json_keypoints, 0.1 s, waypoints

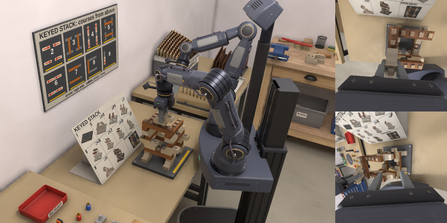R 317 -214 314, 24 52 -82, -34 -75 -57, 50. L 365 42 301, 0 0 -100, -42 -91 0, 29. Base. Camera 370 1317 1105, -2 -86 -52, -100 -2 6
{"right": {"points": [288.4, -276.7, 412.2, 329.2, -188.4, 333.8, 305.3, -240.4, 293.8]}, "left": {"points": [365.7, 42.3, 420.9, 355.1, 20.2, 300.9, 375.5, 64.8, 300.9]}, "base": [0.0, 0.0, 0.000]}

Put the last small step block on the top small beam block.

{"right": {"points": [287.8, -277.1, 412.9, 328.6, -188.8, 334.4, 304.7, -240.9, 294.5]}, "left": {"points": [365.2, 42.3, 419.4, 360.7, 33.4, 299.4, 369.0, 51.6, 299.4]}, "base": [0.0, -0.4, 0.001]}
